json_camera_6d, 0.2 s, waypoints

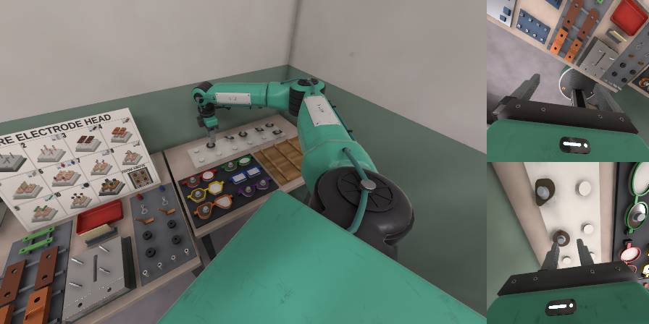R -147 -113 825, 1 70 71, 47 63 -62, 36. L -484 197 209, 0 70 71, 65 -54 53, 110. Base. Head -49 45. Camera 579, 0 -70 -71
{"right": {"position": [-0.147, -0.113, 0.825], "rotation": [0.884, -0.338, 0.322, 0.467, 0.626, -0.625], "gripper": 0.036}, "left": {"position": [-0.484, 0.197, 0.209], "rotation": [-0.759, -0.465, 0.455, 0.651, -0.541, 0.533], "gripper": 0.110}, "base": [0.000, 0.000, 0.000], "head": [-0.862, 0.793]}

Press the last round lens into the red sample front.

{"right": {"position": [-0.157, -0.116, 0.842], "rotation": [0.871, -0.358, 0.336, 0.491, 0.622, -0.610], "gripper": 0.036}, "left": {"position": [-0.484, 0.197, 0.209], "rotation": [-0.759, -0.466, 0.455, 0.651, -0.542, 0.532], "gripper": 0.110}, "base": [0.000, 0.000, 0.000], "head": [-0.861, 0.793]}
